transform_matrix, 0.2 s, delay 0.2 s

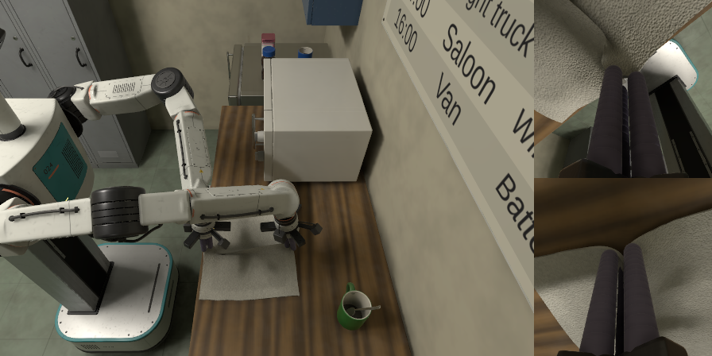R 810 -140 907, 16 0 -99, 50 -86 9, 9. L 540 -142 906, -7 0 -100, -49 -87 4, 9. Camera 725 -676 1842, 1 66 -75, 100 -1 0
right matrix: 0.852 0.497 0.161 0.810 0.505 -0.863 -0.005 -0.140 0.137 0.085 -0.987 0.907; gripper: 0.009
left matrix: 0.866 -0.495 -0.068 0.540 -0.496 -0.868 -0.003 -0.142 -0.057 0.036 -0.998 0.906; gripper: 0.009

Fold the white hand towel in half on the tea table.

right matrix: 0.852 0.498 0.162 0.810 0.505 -0.863 -0.005 -0.140 0.138 0.086 -0.987 0.907; gripper: 0.004
left matrix: 0.866 -0.495 -0.071 0.543 -0.496 -0.868 0.000 -0.141 -0.062 0.036 -0.997 0.879; gripper: 0.033
